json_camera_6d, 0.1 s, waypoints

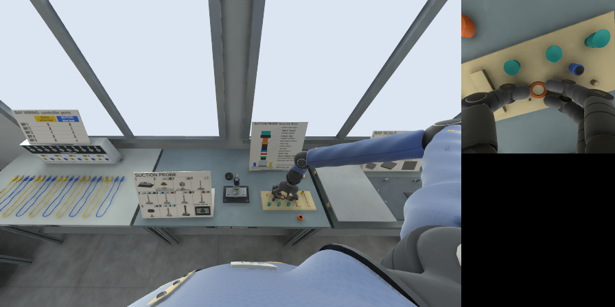R 338 284 999, 0 66 75, -93 -27 24, 23, tips 0 -25 158, 15 21 160, -15 21 160. Base. Head -9 48. Camera 947, 0 -66 -75
{"arm": {"position": [0.338, 0.284, 0.999], "rotation": [-0.360, 0.701, -0.616, -0.933, -0.270, 0.239], "gripper": 0.023, "thumb": [0.000, -0.025, 0.158], "index": [0.015, 0.021, 0.160], "middle": [-0.015, 0.021, 0.160]}, "base": [0.000, 0.000, 0.000], "head": [-0.156, 0.839]}

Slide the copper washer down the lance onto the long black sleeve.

{"arm": {"position": [0.337, 0.277, 0.991], "rotation": [-0.352, 0.697, -0.625, -0.936, -0.266, 0.230], "gripper": 0.008, "thumb": [0.000, -0.019, 0.155], "index": [0.015, 0.017, 0.158], "middle": [-0.015, 0.017, 0.158]}, "base": [0.000, 0.000, -0.001], "head": [-0.153, 0.839]}
